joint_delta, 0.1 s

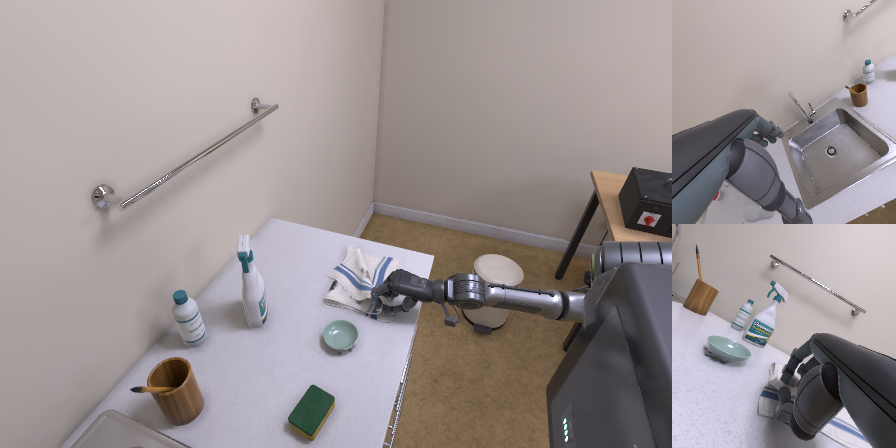R joints -22 39 124 16 -22 29, 488 -419 24, 61 14 -78, 79 -1 62, 0, tips 20 45 128, 24 61 130, 8 53 75, -12 51 67, -26 49 61. L joints 22 136 124 119 -54 37, 443 406 511, 0 0 -100, -100 0 0, 114, tips 18 13 147, 25 -124 148, 5 -124 149, -15 -125 145, -33 -123 122. Torso joints 818. Camera 334 266 822, 30 -75 -59, -93 -37 -1

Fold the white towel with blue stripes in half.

R495505508491498514519t499481501i496522500m499499511r500498507l501498506
